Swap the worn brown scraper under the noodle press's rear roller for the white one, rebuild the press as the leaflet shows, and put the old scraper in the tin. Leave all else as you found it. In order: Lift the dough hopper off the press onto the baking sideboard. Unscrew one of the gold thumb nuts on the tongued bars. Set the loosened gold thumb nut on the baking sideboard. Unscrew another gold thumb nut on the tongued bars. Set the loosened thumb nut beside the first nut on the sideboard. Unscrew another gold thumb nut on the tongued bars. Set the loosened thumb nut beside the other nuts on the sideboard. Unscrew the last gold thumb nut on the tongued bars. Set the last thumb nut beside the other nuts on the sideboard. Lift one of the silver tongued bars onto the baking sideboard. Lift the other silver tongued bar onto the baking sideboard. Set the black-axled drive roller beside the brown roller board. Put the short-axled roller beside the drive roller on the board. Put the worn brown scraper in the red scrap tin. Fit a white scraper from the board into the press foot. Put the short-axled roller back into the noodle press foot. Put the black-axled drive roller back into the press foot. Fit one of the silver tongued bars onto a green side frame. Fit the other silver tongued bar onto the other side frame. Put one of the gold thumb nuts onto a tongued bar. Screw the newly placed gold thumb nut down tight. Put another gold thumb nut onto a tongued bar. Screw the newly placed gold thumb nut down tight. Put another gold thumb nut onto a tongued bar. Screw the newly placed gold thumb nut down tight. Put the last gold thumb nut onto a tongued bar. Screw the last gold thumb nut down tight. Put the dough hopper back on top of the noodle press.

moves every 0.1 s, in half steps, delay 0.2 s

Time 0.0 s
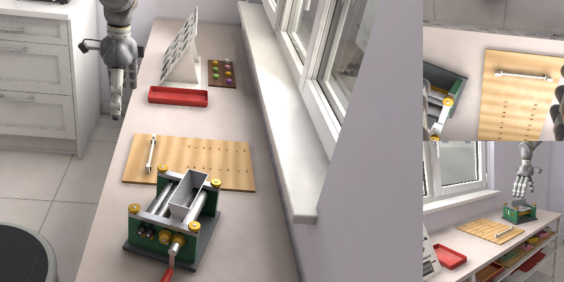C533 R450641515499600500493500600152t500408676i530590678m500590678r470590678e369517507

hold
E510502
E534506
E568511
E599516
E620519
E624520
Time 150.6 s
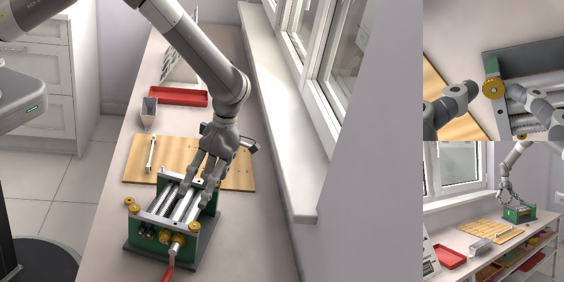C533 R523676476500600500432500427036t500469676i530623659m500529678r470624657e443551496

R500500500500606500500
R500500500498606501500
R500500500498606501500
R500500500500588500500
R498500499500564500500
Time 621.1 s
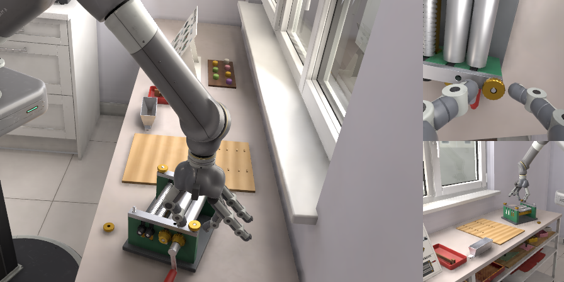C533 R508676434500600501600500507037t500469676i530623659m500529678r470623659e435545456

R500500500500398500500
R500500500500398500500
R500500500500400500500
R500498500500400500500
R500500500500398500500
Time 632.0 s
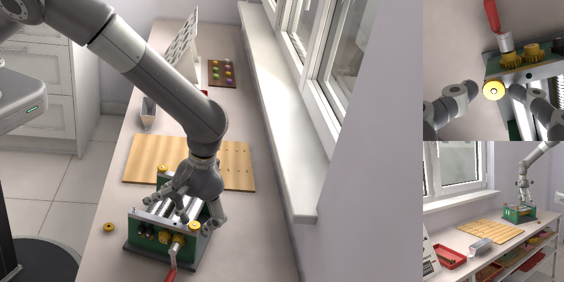C533 R509676432500600499419500559036t500469676i530624657m500528678r470625657e428550434

Rt500504500m500494500
Rt500504500m500498500
Rt500504500m500500499
Rt500501500m500497499
Rt500503499i500499501m500490497r500497503
Rt500507498i500495504m500484495r500493506
Rt500509497i500491508m500481494r500493506
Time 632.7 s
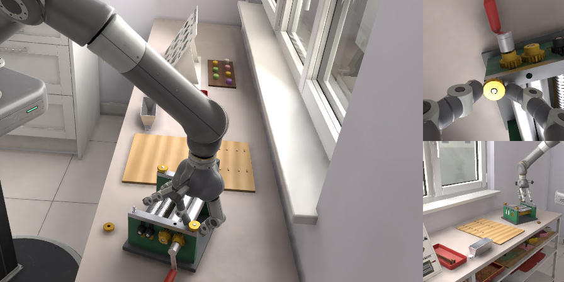C533 R509677432500600499419500558025t500475676i530624657m500523678r470625657e428550435

Rm500483494r500492506
Rt500510497i500492506m500483494r500492506
Ri500492506r500492506
Ri500492506r500492505
Ri500492505r500492505
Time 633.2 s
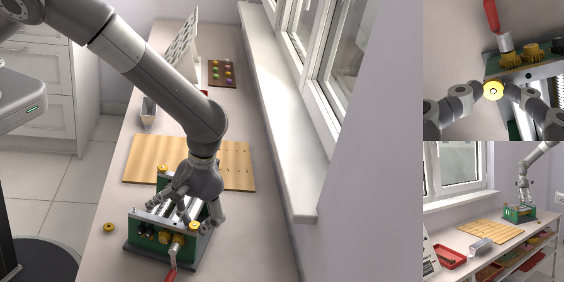C533 R509677433500600499419500559023t500476676i530613667m500522678r470613666e428550435

R500500500500506500500i500496502r500492505
R500500500500544500500r500492505
R500498500500584500500i500497502r500492504
R500498500500600500500i500494503
R500500500500602500500
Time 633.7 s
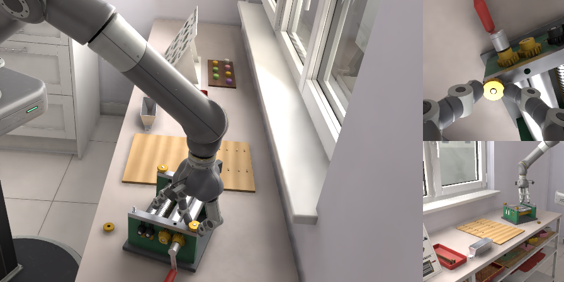C533 R509677433500600500451500587023t500476676i530605672m500522678r470599674e429549437

R500500500500602500500i500497501r500496502
R500498500500602500500i500496502
R500498500500602500500
R500500500500604500500
R500500500500602500500
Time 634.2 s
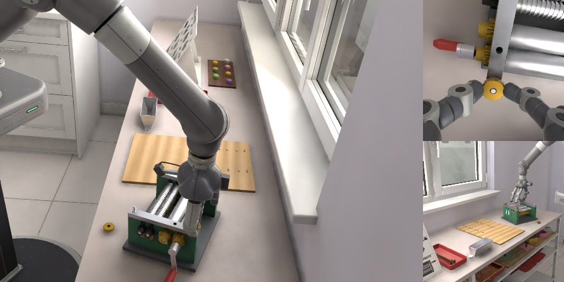C533 R508677433500600500537500593023t500476676i530598675m500522678r470595676e432546445

R500498500500602500500
R498498501500602500500
R498500501500602500500
R498500501500602500500
R498498501500602500500e515500541
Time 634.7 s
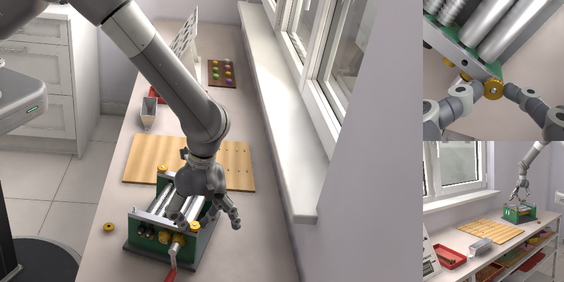C533 R508677434500600501598500519023t500476676i530597676m500522678r470595677e435545454

R498498501500602500500
R498500501500598500500
R498500501500574500500
R498500501500552500500
R498500501500562500500
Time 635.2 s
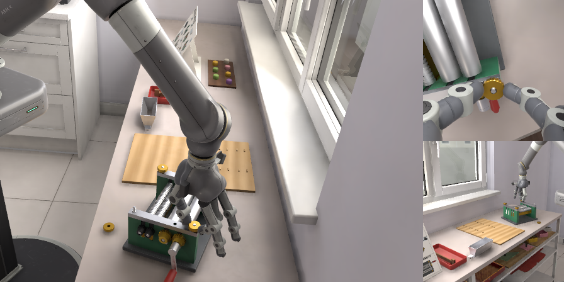C533 R509677434501600501575500434023t500476676i530597676m500522678r470595677e438545464

R498500501500584500500
R500500500500596500500
R500500500500598500500
R498500501500598500500
R501500502500598500500
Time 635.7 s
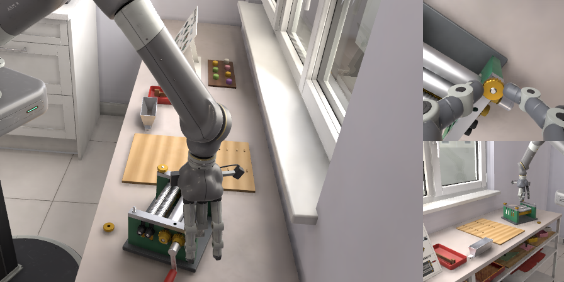C533 R509677434501600500506500400023t500476676i530597676m500522678r470595677e441547472

R501500502500598500500
R500500500500598500500
R500500500500598500500
R501500502500596500500
R500500500500596500500
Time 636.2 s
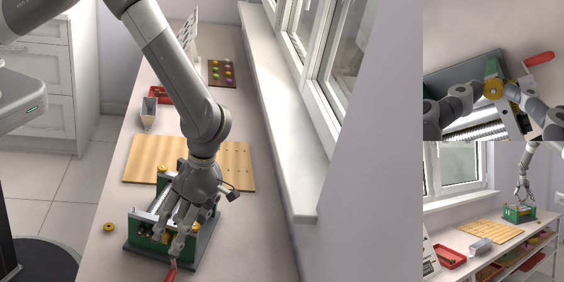C533 R510677433501600500416501445023t500476676i530597676m500522678r470595677e444551482

R500500500500598500500
R500500500500598500500
R500500500500596500500
R500500500501596502500
R500500500501592502500
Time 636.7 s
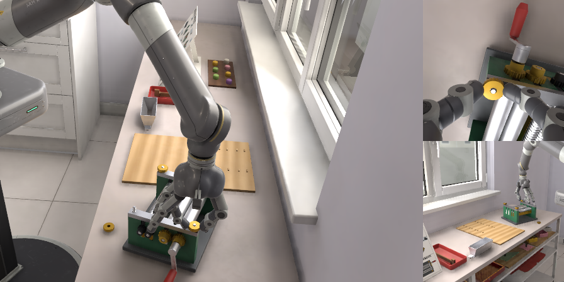C533 R509677433500600500407500536023t500476676i530597676m500521678r470595677e448557492

R500500500498556501500
hold
R500500500500502500500
hold
hold
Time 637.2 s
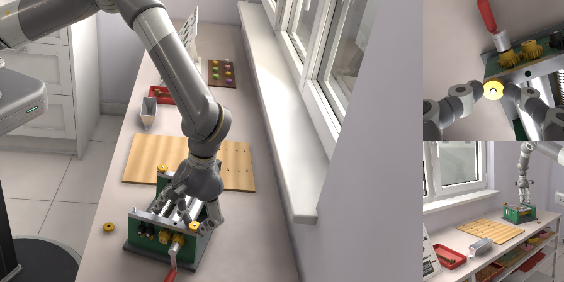C533 R509677433500600499425500566022t500476676i530597676m500521678r470595677e449561497

Rt500508497i500499500m500488496
Rt500503499m500496499
Rt500499500i500501500m500501500
R502500499500492500500t500498500i500501500m500502500
R502500499500454500500t500497500m500503500
R500500500500414500500t500496500m500504500
R498500499500396500500t500494500i500513492m500506500r500515492
R499500498500394500500t500496500i500520487m500505500r500520488
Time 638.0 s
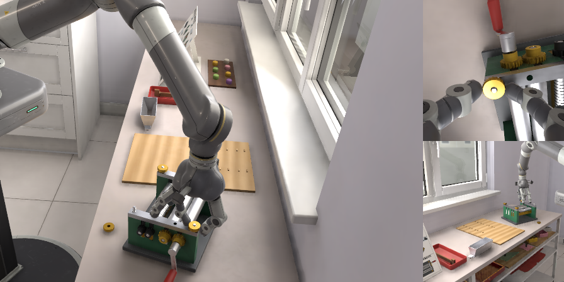C533 R509677433500600499403500526031t500472676i530597676m500526678r470595676e448558494

R500500500500394500500i500520487m500505500r500521487
R500500500502394499500i500515489r500516489
R500500500502396499500i500510492m500501500r500511491
R500498500500396500500m500499500r500507494
R501498502500394500500i500504497m500498500
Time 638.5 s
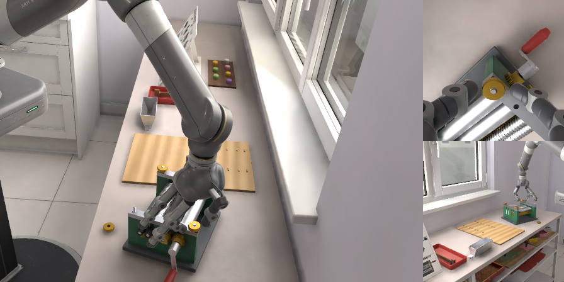C533 R510677433500600500428500431039t500469676i530622659m500531678r470621660e445551482

R500500500502394499500r500505496
R499500498502396499500
R499498498500396500500
R501498502500394500500r500501499
R500500500500402500500
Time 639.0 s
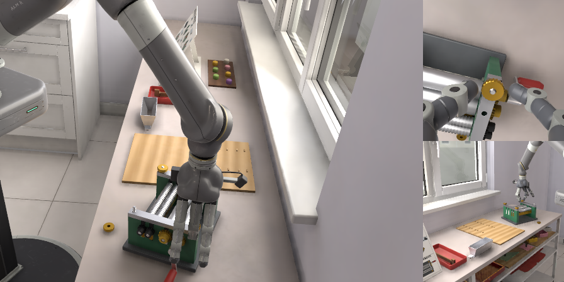C533 R510677434500600500512500401037t500469676i530625657m500529678r470625657e441547471

R499500498500440500500
hold
hold
hold
Rt500504500m500496500
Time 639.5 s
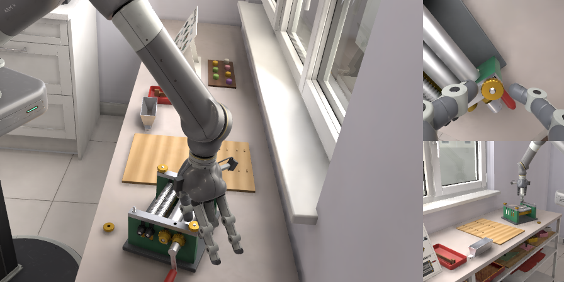C533 R509677434501600500557500418037t500469676i530625657m500529678r470625657e439546466

Rt500505500m500495500
Rt500505500m500495500
Rt500505500m500495500
Rt500505500m500495500
Rt500499500m500495500
R500500500t500504498m500494498
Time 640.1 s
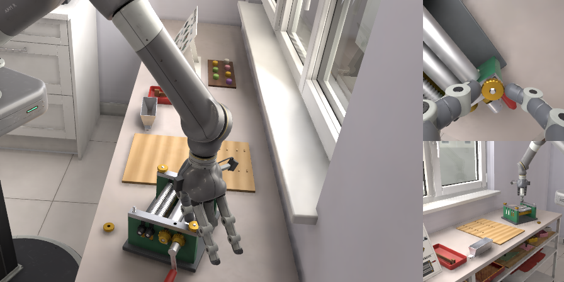C533 R509677434501600500556500417027t500473676i530625657m500523678r470625657e439546466

Rt500513495i500497503m500482492r500496503
Rt500522491i500493506m500471486r500493506
Rt500524491i500491508m500468485r500493506
Ri500492506m500468485r500492506
R500498500500502500500t500522491i500492506r500492506
R500498500500514500500i500493505r500492506
